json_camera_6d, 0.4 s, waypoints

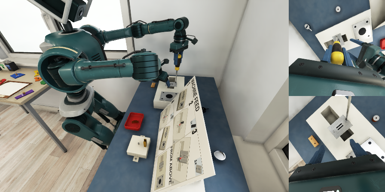R 122 -87 871, 39 43 81, 74 37 -55, 80. L 207 -212 813, 7 78 62, -76 44 -47, 29. Base. Camera 577, -7 -78 -62
{"right": {"position": [0.122, -0.087, 0.871], "rotation": [0.541, -0.824, 0.172, 0.744, 0.373, -0.555], "gripper": 0.080}, "left": {"position": [0.207, -0.212, 0.813], "rotation": [0.641, 0.438, -0.631, -0.765, 0.439, -0.472], "gripper": 0.029}, "base": [0.000, 0.000, 0.000]}

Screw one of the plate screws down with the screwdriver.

{"right": {"position": [0.123, -0.088, 0.872], "rotation": [0.550, -0.817, 0.170, 0.736, 0.379, -0.561], "gripper": 0.080}, "left": {"position": [0.207, -0.212, 0.813], "rotation": [0.991, -0.128, 0.048, 0.116, 0.608, -0.785], "gripper": 0.000}, "base": [0.000, 0.000, 0.000]}
